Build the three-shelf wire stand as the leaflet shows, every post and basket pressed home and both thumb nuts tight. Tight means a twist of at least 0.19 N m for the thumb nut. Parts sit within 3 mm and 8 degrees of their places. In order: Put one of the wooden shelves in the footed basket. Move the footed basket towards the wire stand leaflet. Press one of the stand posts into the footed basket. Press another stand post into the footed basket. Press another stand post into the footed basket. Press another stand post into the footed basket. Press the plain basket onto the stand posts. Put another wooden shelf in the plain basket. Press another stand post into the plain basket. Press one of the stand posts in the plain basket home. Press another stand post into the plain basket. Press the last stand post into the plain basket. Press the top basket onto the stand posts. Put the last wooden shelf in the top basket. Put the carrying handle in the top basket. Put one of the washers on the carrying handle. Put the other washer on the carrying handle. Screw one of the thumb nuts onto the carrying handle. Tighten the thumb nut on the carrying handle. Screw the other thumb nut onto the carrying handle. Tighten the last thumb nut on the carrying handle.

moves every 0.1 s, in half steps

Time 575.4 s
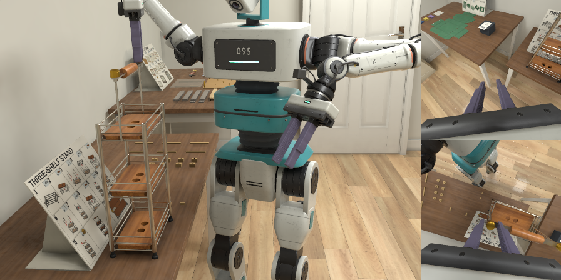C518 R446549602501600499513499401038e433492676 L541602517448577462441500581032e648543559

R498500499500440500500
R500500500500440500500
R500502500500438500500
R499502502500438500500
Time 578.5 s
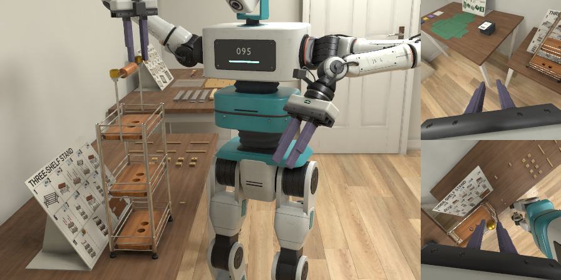C518 R446549603500600500582500557029e421503670 L541602517448577462441500581032e648543559

hold
R500500500500500500497
hold
R500500500500500500497
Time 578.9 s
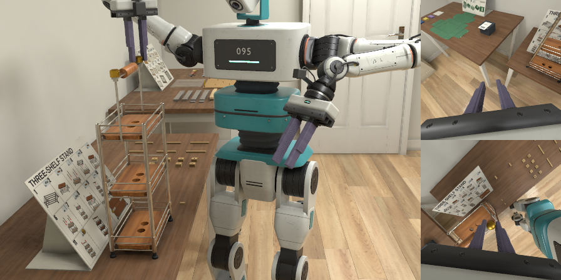C518 R446549603500600500582500557025e421503670 L541602517448577462441500581032e648543559

hold
R500500500500500500497
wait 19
R500500500500512500500
R500500500500544500500
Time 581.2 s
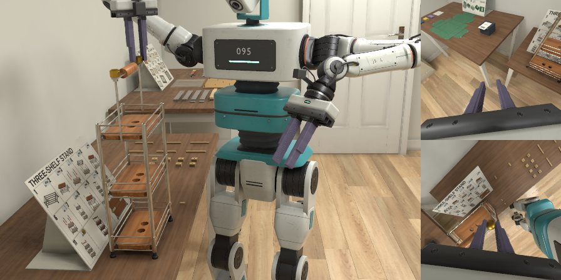C518 R446549603500600500584500554024e421503670 L541602517448577462441500581032e648543559

R500500500500570500500
R500500500500578500500
R500500500500578500500
R500500500500578500500
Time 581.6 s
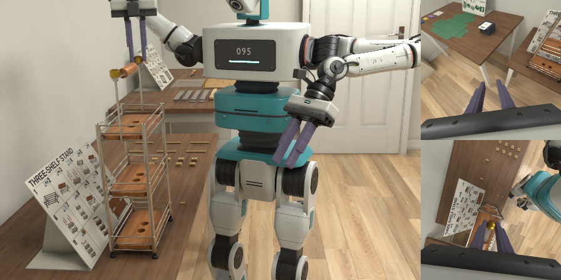C518 R446549603500600501600500502024e425499673 L541602517448577462441500581032e648543559

R500500500500580500500
R500500500500580500500
R500500500500580500500
R500500500500578500500
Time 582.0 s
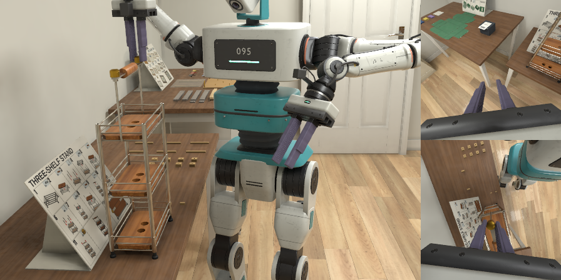C518 R446549602501600500583500445024e430494675 L541602517448577463441500581032e648543559

R500500500500578500500
R500500500500580500500
R500500500500580500500
R500500500500578500500
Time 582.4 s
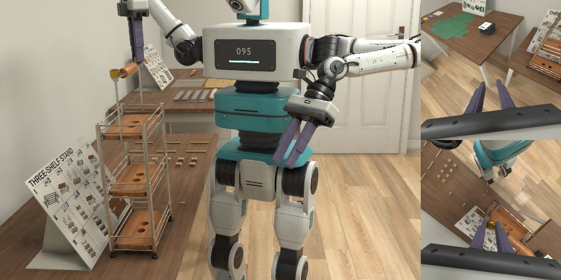C518 R446549602501600500538499407024e436489677 L541602517448577462441500581032e648543559

R500500500500578500500
R500500500499580502500
R500500500499580502500
R500500500500580500500
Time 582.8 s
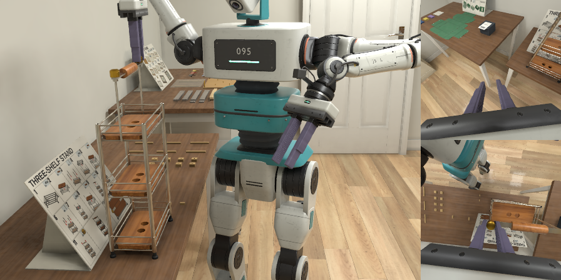C518 R446549602500600499479499402025e444484678 L541602517448577462441500581032e648543559

R500500500500580500500
R497500501500580500500
R499500502500578500500
R500500500500566500500
